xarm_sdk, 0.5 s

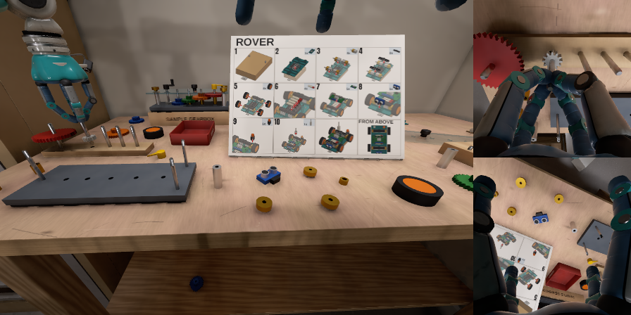R 354 18 247, 0 0 -100, 0 100 0, 126, tips 0 -73 123, 72 0 123, 0 72 123, -72 0 123. L 414 513 94, 0 0 -100, 92 -39 0, 2, tips 0 6 122, 8 0 123, 0 -9 123, -7 0 123. Base. Head 19 29. Camera 163 30 203, 83 29 -48, 33 -94 0
right.set_servo_cartesian([354.2, 17.5, 246.7, -180.0, -0.1, 180.0])
right.set_gripper_position(850)
right.move_thumb(0.0, -72.5, 123.2)
right.move_index(72.4, 0.0, 123.3)
right.move_middle(0.0, 72.4, 123.3)
right.move_ring(-72.4, 0.0, 123.3)
left.set_servo_cartesian([413.9, 512.6, 93.9, -179.8, 0.2, 66.8])
left.set_gripper_position(13)
left.move_thumb(0.0, 6.0, 122.5)
left.move_index(7.7, 0.0, 122.8)
left.move_middle(0.0, -9.4, 123.0)
left.move_ring(-7.3, 0.0, 122.6)
base.move(0.0, 0.0, 0.0)
head.move(19.5, 28.9)

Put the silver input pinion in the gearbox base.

right.set_servo_cartesian([354.1, 17.5, 246.8, -180.0, 0.0, 180.0])
left.set_servo_cartesian([397.4, 497.9, 113.7, -179.9, 0.1, 66.8])
left.set_gripper_position(0)
left.move_thumb(0.0, -9.6, 112.4)
left.move_index(-14.3, -1.0, 107.8)
left.move_middle(0.0, 15.6, 105.0)
left.move_ring(13.7, -1.0, 108.6)
